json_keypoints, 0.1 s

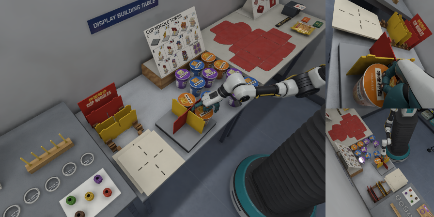R 505 -346 129, 0 0 -100, 100 -9 0, 66, tips 13 1 124, 20 35 72, 3 128 120, -10 40 66, -22 39 60. Base. Camera 858 198 975, -12 -59 -80, -98 21 0
{"arm": {"points": [505.2, -346.2, 249.1, 462.6, -342.2, 129.0, 548.2, -350.2, 129.2], "thumb": [12.5, 0.6, 124.1], "index": [19.8, 35.3, 72.0], "middle": [3.5, 127.8, 119.5], "ring": [-9.7, 40.5, 65.6], "little": [-21.5, 39.4, 59.5]}, "base": [0.0, 0.0, 0.000]}

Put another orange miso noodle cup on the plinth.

{"arm": {"points": [505.3, -346.0, 248.8, 465.4, -342.2, 128.8, 545.6, -349.7, 128.9], "thumb": [12.5, 4.6, 124.1], "index": [19.9, 34.9, 71.6], "middle": [4.1, 125.0, 121.4], "ring": [-9.7, 40.5, 65.7], "little": [-21.4, 39.1, 59.4]}, "base": [-0.1, -0.1, 0.000]}
